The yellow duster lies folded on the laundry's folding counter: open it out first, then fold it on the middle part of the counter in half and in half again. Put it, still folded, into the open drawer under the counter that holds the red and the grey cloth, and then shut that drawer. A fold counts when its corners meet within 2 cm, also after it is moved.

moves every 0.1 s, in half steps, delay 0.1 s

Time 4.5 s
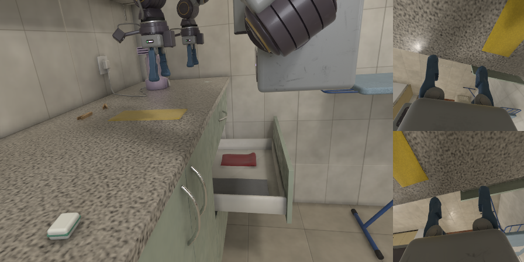C519 R495523488500600500520500598072e523437443 L475522410500600500519500598072e494444356

hold
Le488508498
Le470522496
Le454536493
Le446546495
L500500500e444552499
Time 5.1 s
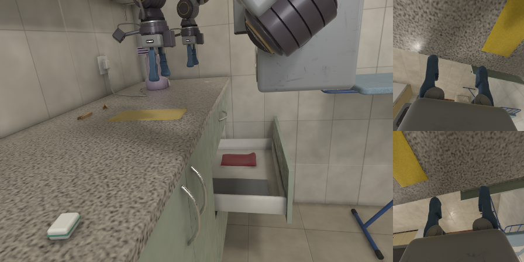C519 R495523488500600500520500598072e524437443 L475522410500600500519500598072e488448355

R500500498500502500468 L502502500500502500468e450552501
R498504494500510500500 L510504502500510500500e464542506
R496508486500520500500 L520508506500520500500e478528510
R494514478500530500500 L530514510498530500500e492516514
R492516470500538500500 L538518512498540500500
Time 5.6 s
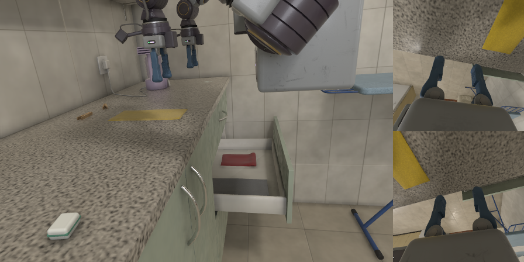C519 R494524486500600500530500595040e523437442 L478523411500600500530500595040e481455356

R492520466500546500500e510496494 L546520517500546500500
R490520464500548500500e514492498 L548520517500548500500
R490520462500550500500 L550522517500550500500
R490520462500550500500 L550522517500550500500
R490520462500550500500 L550522517500550500500
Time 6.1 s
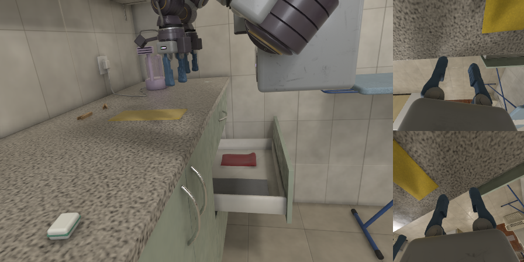C519 R492528480500600500557500582040e525437440 L487527414500600500556500583040e482456360

R490520462500550500500e508496500 L550522517500550500500
R490520462500550500500e510494506 L550522517500550498500
R490520462500550502500 L550522517500550498500
R492520464500550502500 L550522517500550498500
R490520464500550502500e504498508 L548520517500550500500
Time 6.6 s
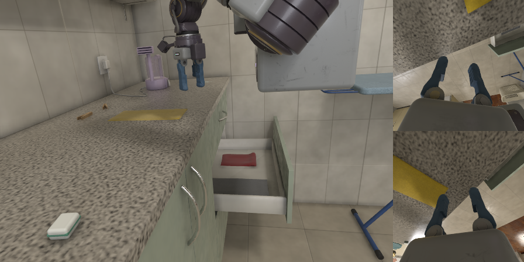C519 R490532472500600500581500559040e526436440 L497531417500600500581500559040e484456365

R492520464500548500500e504496512 L546520517500548500500
R492518466500544500500 L544518517500544500500
R492514472500536500500 L536516512500536500500e504512524
R494510480500526500500 L526512508500526500500e500514518
L516508504500516500500
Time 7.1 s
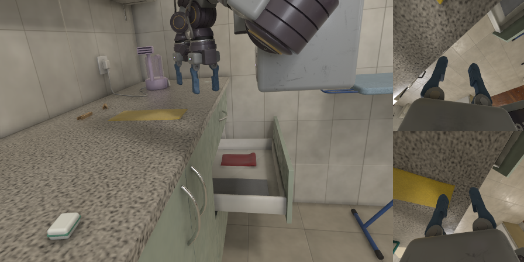C519 R489535466500600500594499534040e526436441 L504535420500600500594500534040e486457370

hold
L502500502
hold
hold
L500500500
Le492508500
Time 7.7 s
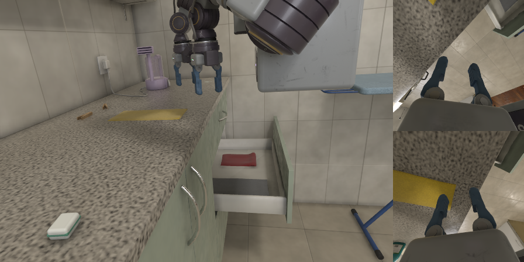C519 R489535466500600500595500531040e526436441 L505535420500600500595500531040e486458371

Le482526504
Le472546508
Le468560514
L500500500500500500500e470562514
Le480546512
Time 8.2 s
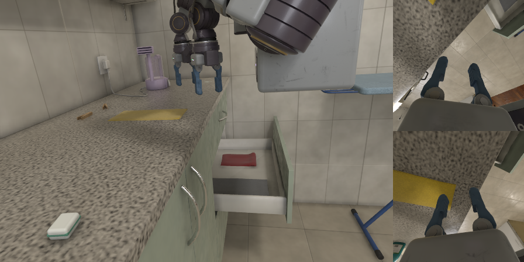C519 R489535466500600500595500531040e526436441 L505535420500600500595500531040e482466373

hold
hold
hold
hold
hold
B500498503
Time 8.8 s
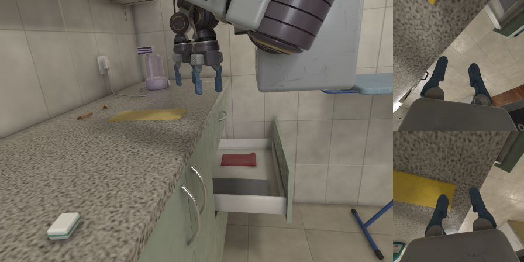C519 R489535466500600500595500531040e526436441 L505535420500600500595500531040e480469374

B500494510
B499487520
B499481529
B499475538
B500470547
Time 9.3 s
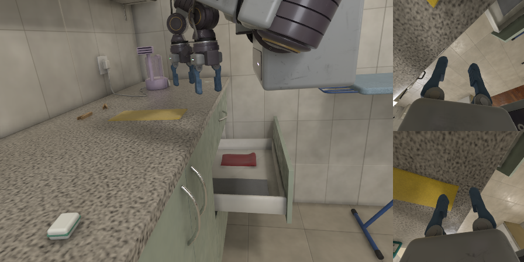C519 R484535468500600500591499541040e524436446 L505535424500600500592500540040e484469375

B500465555
B500461561
B500457567
B501454572
B501451576
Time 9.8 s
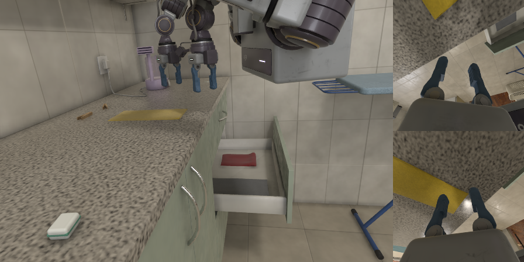C519 R471535472500600501579499562040e515436460 L502535434500600500579500561040e493469381

B501449579
B501448582
B501448582
B501448582
B501449580
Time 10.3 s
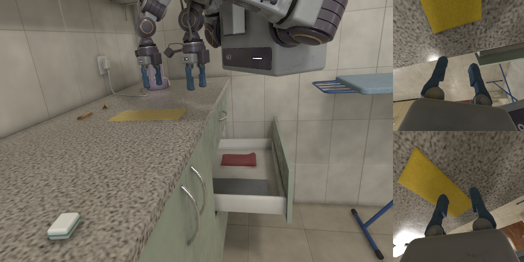C519 R454535471500600501556499583040e500436473 L495535445500600500557500582040e502469392

B501450577
B501453573
B500456569
B500460563
B500464557
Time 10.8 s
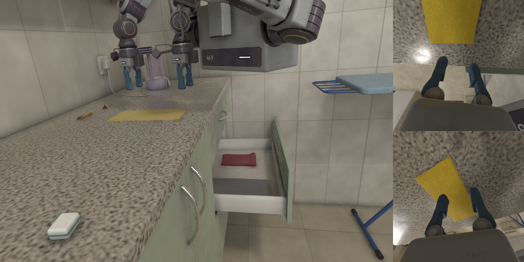C519 R441535468500600501535499594040e484436481 L487535452500600500536500593040e508469403

B500469549
B500474541
B499479532
B499485523
B500492514
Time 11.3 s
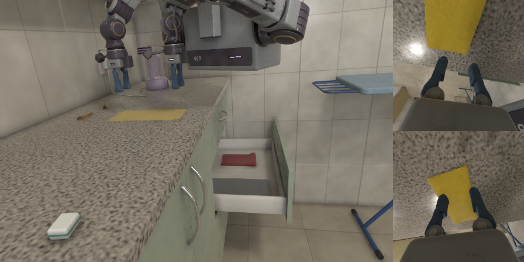C519 R434535464500600501521499598040e474436484 L481535455500600500521500598040e509469410

hold
hold
hold
hold
hold
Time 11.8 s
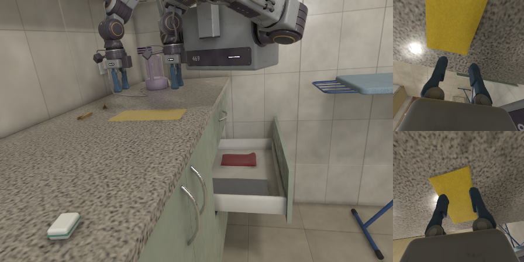C519 R434535464500600500521500598040e474436483 L481535455500600500521500598040e509469410

R500522504e480504498 L500522502e498502502
R500546508e458510493 L498546504e496504506
R500572512 L496572506e492506512
R498584512 L496584506e490506514
R500576512498500500500 L498576504e490506516
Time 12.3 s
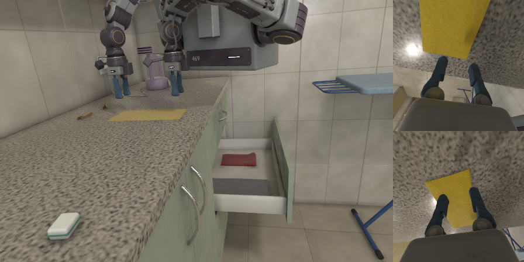C519 R433546465500600501521499598040e466439481 L481546456500600500521500598040e508470412

R500560508 L498560502e492506512
R500544506 L500544502
R500534502 L500534502
R500522500 L500522500
hold
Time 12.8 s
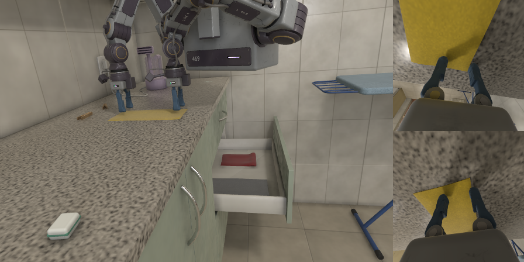C519 R433554466500600500521500598040e460444476 L481554456500600500521500598040e506472414

hold
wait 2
R500502500 L500502500
R500504500 L500504500
hold
hold
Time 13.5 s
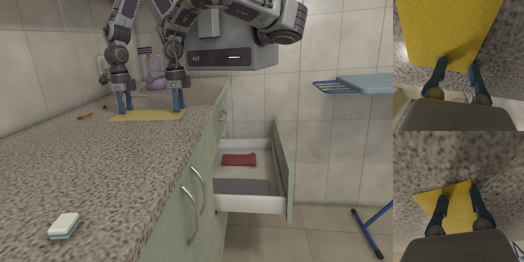C519 R433554466500600500521500598040e459445475 L481555456500600500521500598040e506472414

hold
R500502500 L500502500
R500504500 L500504500
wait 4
R500504500500500500490 L500504500500498500490
R500504496 L498504496
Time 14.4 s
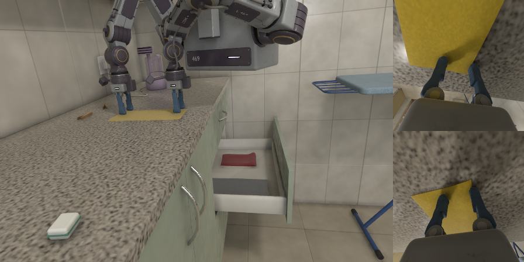C519 R433555466500600499521501598039e459445475 L481555456500600500521500598040e506472414

R498504492500500500490 L498504492500500500490
R498504490502500500490 L498504488
R498504488502500500490 L498504486500500500490
R498504488502498500490 L498504488502500500490
R498504486500498500490 L498506486500500500490
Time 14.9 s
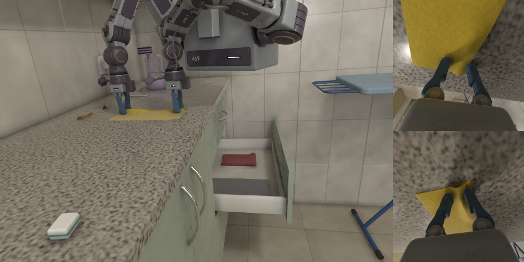C519 R433555464500600500521500598017e459445475 L480555454500600500521500598029e507472413

R498506484500500500492 L498506482500500500490
R498506482500500500494 L498508482500500500490
R498506486 L498508484500500500490
L500508488500500500492
hold
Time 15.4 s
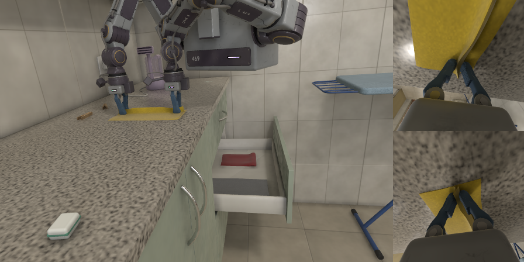C519 R432555461500600500520500598003e459446473 L479555451500600500521500598004e507472411

L502504498500500500495
hold
hold
R500484490 L500484488
R496464476502500498500 L496464476502500498500
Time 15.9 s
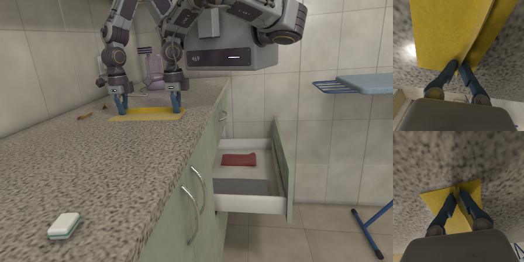C519 R432555461500600500520500598003e459446474 L479555451500600500521500598002e508472410

R493440458504500498495 L493440458504498498500
R487426442506500498500 L487426444506498498500
R485426424510500498500 L483428426510500498500
R481438410514500498500 L481438410514500496500
R479460398516500496500 L479462398516500496500
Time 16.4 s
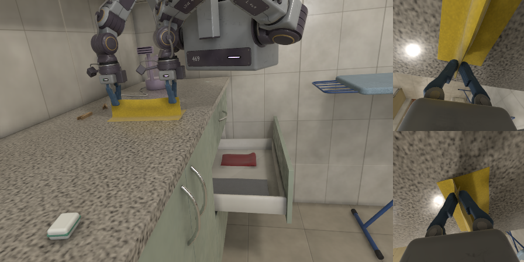C519 R430543450501600505520495598002e464443475 L477543440501600505520495598002e516465403

R479486394516500496500 L477486394516500496500e539508446
R481514398514500496500 L479514398516500498500
R481534404514500498500 L481534404514500498500
R485548418512500498500 L485546418512500498500
R487552432508500498500 L487552432508500498500
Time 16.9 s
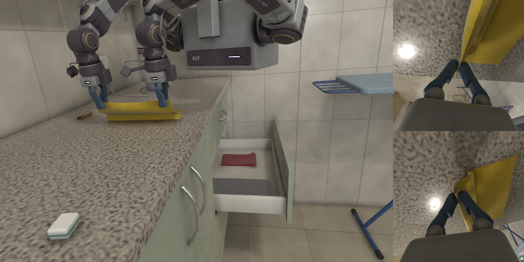C519 R426545429504599517520483596002e457455465 L473545419504599517520483596002e522469394

R491554448506500498500 L489550448506500498500
R492550460504500500500 L492548460504500500500
R496536474 L494534474
hold
R498510496500500500500
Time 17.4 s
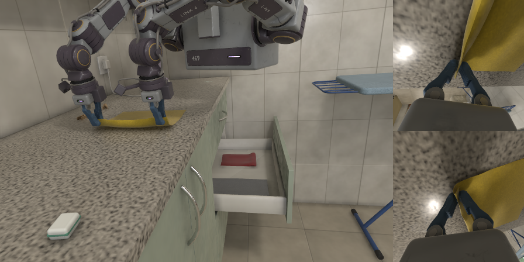C519 R424552422504598519520481596002e454465459 L472553413504598519520481596002e521474392

hold
hold
R500500500
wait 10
R498500496500500500523 L500500496502500500523
R498498492 L498498492
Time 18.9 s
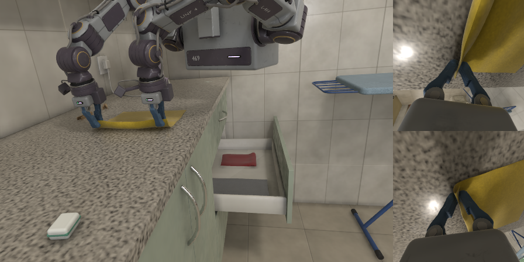C519 R424553422504598519520480596002e453466459 L471553412504598519520480596002e521474392

R498498488 L498498488
R496498484 L496498484500500500500
R494500476 L494500476
R492504466 L492504466
R493504456 L491504456498500500500
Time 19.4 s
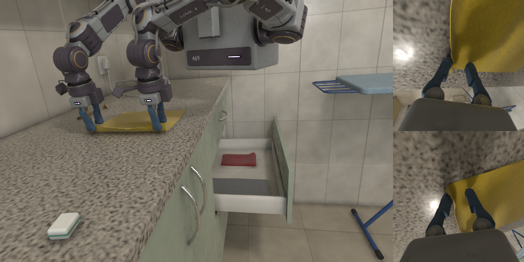C519 R423553419504598519520480596025e452469458 L471553409504598520520480596025e521474392

R491496450496500500500 L491496450496500500500
R493468458490500502500 L491468456490500502500
R492440470484502504517 L490440462484502504517
R494428484482510506500 L486428466482510506500
R496434494484522506500 L482434462482520504500
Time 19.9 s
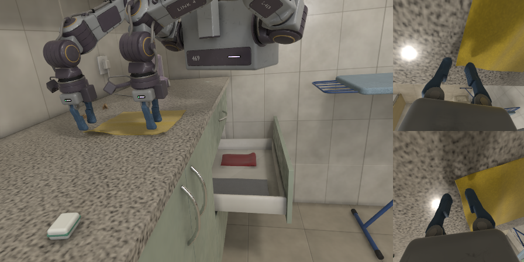C519 R422545411503599512523488597027e452469458 L468545400502599512523488597031e521469394

R498450502486532506500 L477448454486532504500
R498462506490540504500 L471462448488540504500
R498470508490544504500 L467470444490544504500
R498474510492546504500 L465474442492546504500
R498476510492546504500 L465476442492546504500
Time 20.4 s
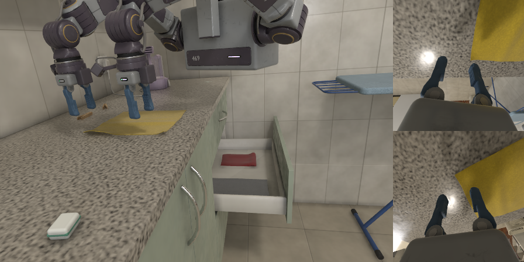C519 R421538412502600504546495589042e452460463 L463538390502600505545495589042e517465401

R500478510492544504500 L467478446492544504500
R500482510494536504500 L473482454492536504500
R500486508496528502500 L478486466494528504500
L486492480496518504500
hold
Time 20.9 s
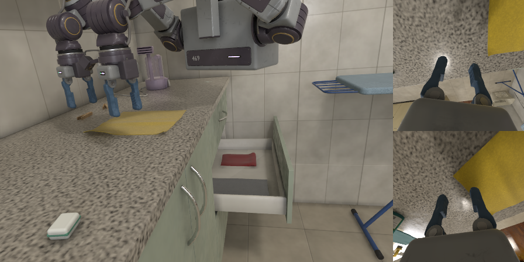C519 R421534414500600500566500576042e452456467 L458535382500600501566499575042e513466406

R500500502500504500500 L498498496
R500500500
hold
hold
hold
B500503495
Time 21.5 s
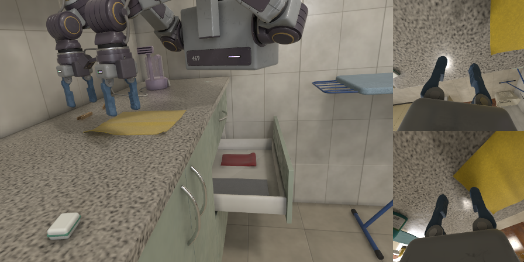C519 R421534414500600500566500575042e452456467 L458534381500600500566500575042e513466406

B500507487
B500512477
B500518468
B501523459
B501527452
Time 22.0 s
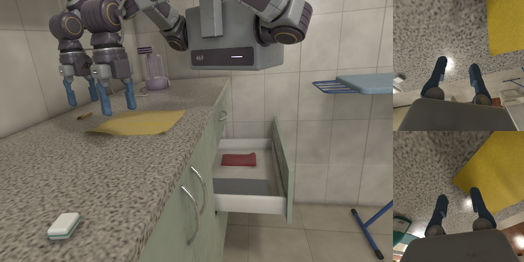C519 R421534419500600500573500568042e456456469 L454534383500600500573500568042e511466402

B501530444
B502534437
B502537431
B502540427
B502542423
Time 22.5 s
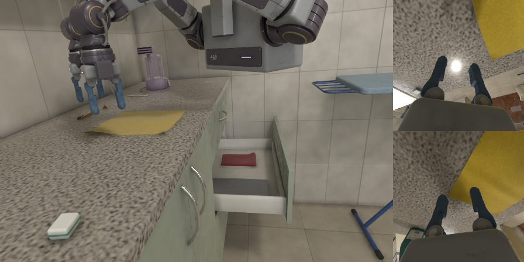C519 R422534434500600500589500546042e468456472 L445534391500600500589500546042e506466395

B503543420
B503544418
B503544418
B503544419
B503543420
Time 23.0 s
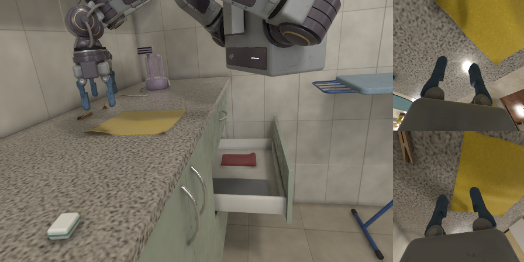C519 R428534450500600500599500517042e483456473 L436534402500600500598500517042e496466387

B503542423
B502540427
B502537432
B502534437
B501530444
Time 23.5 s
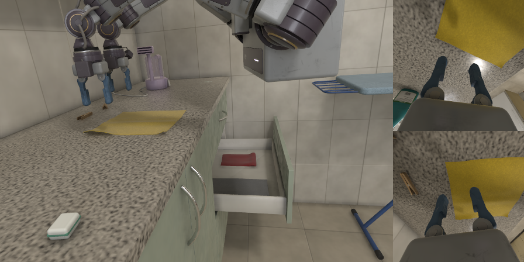C519 R435534461500600500600500493042e496456469 L432534412500600500600500494042e485466384

L498500500 B501526451
B501522459
B500518468
B500513477
B500507487
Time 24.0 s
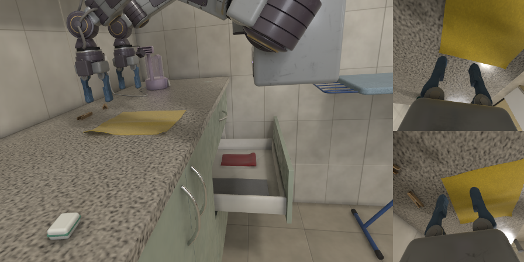C519 R441534466500600500598500479042e502456466 L431534418500600500598500479042e480466383

hold
hold
hold
hold
R490514498 L490514498
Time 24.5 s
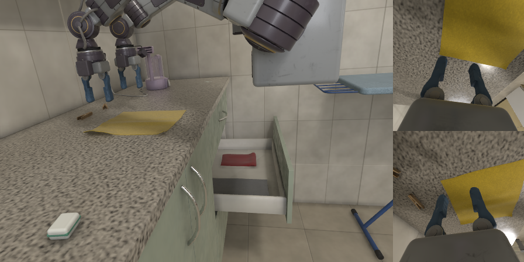C519 R441534467500600500598500479042e503456466 L431534419500600500598500479042e479466383

R478530496 L480532498
R462554492 L468554498
R454570491 L460572496
R460580492 L464578496
R472578494 L474578498
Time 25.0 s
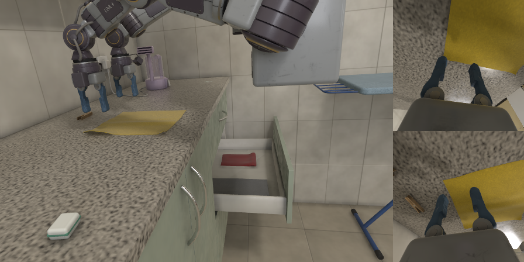C519 R435544465501600500598499479042e496466465 L425544418500600500598500479042e477475385

R484566496 L486564498
R492550498 L494550500
R496538500 L498536500
R498530500500498502490 L500528500500500500490
R504520500 L504520498
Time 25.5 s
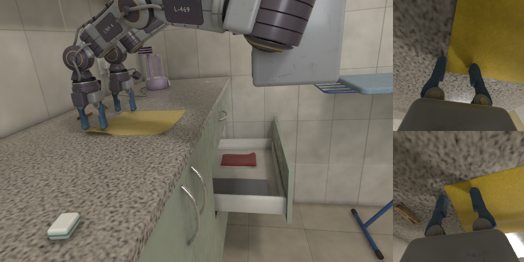C519 R433555465500600500598500479040e493473465 L424555418500600500598500479042e475482386

R508510498500500500481 L508510498500500500481
R512504498500500500500 L512504498
R514504498500500500490 L514504496500500502490
R516504498500500500490 L514504496500500502490
R516506496500500500490 L516504496500500500490
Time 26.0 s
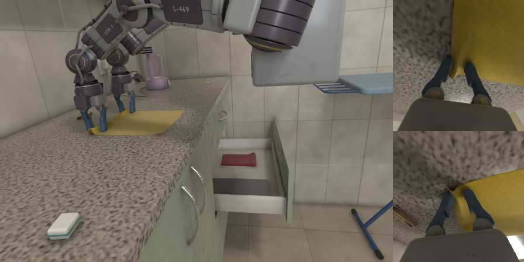C519 R435555465500600500598500479013e494472465 L426555417500600500598501479024e475480384

R520506496500500500492 L520506496500500500490
R520506496500500500495 L520508496500500498490
R516506496 L516508496500500500492
L512508498500500500493
hold
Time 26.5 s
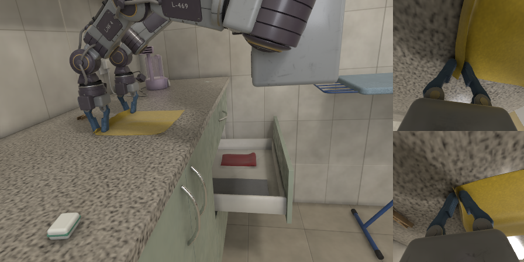C519 R437556464500600500598500479003e494470465 L428556417500600500598500479004e474478382

hold
hold
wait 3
R516486498500500502500 L514486496
R528464494 L528464494500500502500
R544440493502500506500 L544440491500500506495e507436456
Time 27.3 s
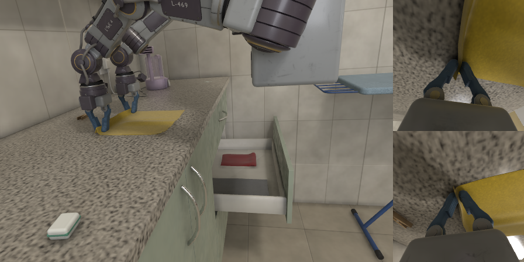C519 R439554464499600500598501479003e496467465 L430554417499600500598501479003e474475381

R554426489502500508500 L554424487502500508500
R572426485504500514500 L572424483504500516500
R590436481506500522500 L590434481504500522500
R602458479506500526500e592404477 L602456479506500526500
R608482479506500528500 L608482477506502528500
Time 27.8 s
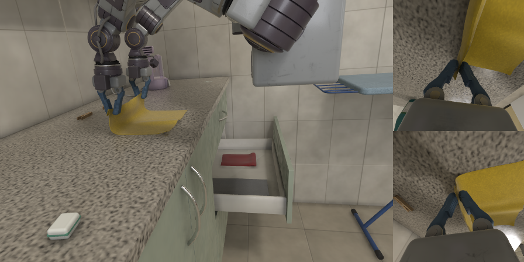C519 R453541461488599502597513479003e509448463 L444541414488599502597512480002e477460367

R604512479506500528500 L604510477508502528500
R596534481506500526500e542470483 L596532479508502528500
R582546485506500522500e516490494 L580546483506500522500
R566550487504500518500e498502496 L566550485504500518500
R552548491504500514500e484512492 L552550489504500512500
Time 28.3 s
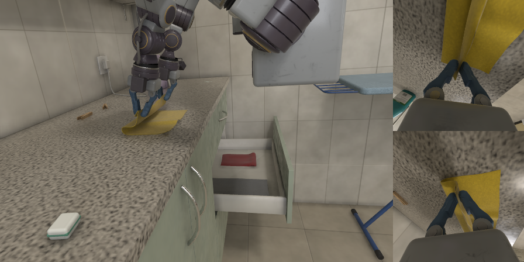C519 R471547457471596506593530480003e517442460 L462547410471595506593530480002e479456363

R540544490502500510500e478516496 L540544490502500510500
R526532494e480514500 L526532494502500506500
R514518496e488510502 L514518496
hold
hold
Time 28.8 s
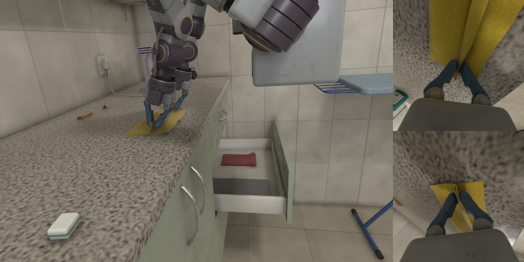C519 R476553456467594507592534480003e514444459 L467553408467594507592534480002e478458366

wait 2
R504500500500500500522 L504500500500500500523
R508498498 L508498498
R512498498 L512498498
R516496496 L516496496
R524494494 L524494494
